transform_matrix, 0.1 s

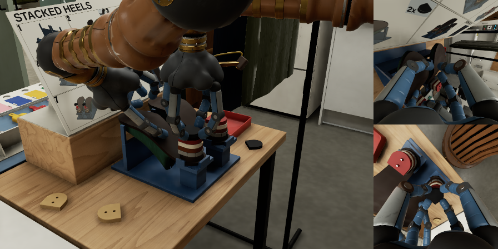R 422 -155 155, 0 0 -100, 9 100 0, 37, tips 0 -28 178, 28 0 179, 0 29 178, -30 0 178. L 579 -197 180, -5 -81 -59, 65 -47 60, 107, tips 0 20 179, 20 0 179, -15 -107 179, -20 0 179. Camera 59 504 529, 45 -78 -44, -87 -49 -1
right matrix: -0.996 0.085 0.004 0.422 0.085 0.996 0.002 -0.155 -0.003 0.002 -1.000 0.155; gripper: 0.037; thumb: 0.000 -0.028 0.178; index: 0.028 0.000 0.179; middle: 0.000 0.029 0.178; ring: -0.030 0.000 0.178
left matrix: 0.762 0.646 -0.053 0.579 0.347 -0.475 -0.809 -0.197 -0.547 0.598 -0.586 0.180; gripper: 0.107; thumb: 0.000 0.020 0.179; index: 0.020 0.000 0.179; middle: -0.015 -0.107 0.179; ring: -0.020 0.000 0.179

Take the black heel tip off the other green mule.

right matrix: -0.996 0.085 0.002 0.422 0.085 0.996 0.002 -0.155 -0.002 0.002 -1.000 0.156; gripper: 0.023; thumb: 0.000 -0.014 0.171; index: 0.004 0.001 0.166; middle: 0.000 0.007 0.167; ring: -0.007 0.000 0.167
left matrix: 0.787 0.617 -0.026 0.581 0.335 -0.462 -0.821 -0.198 -0.518 0.637 -0.570 0.176; gripper: 0.110; middle: 0.000 -0.110 0.179
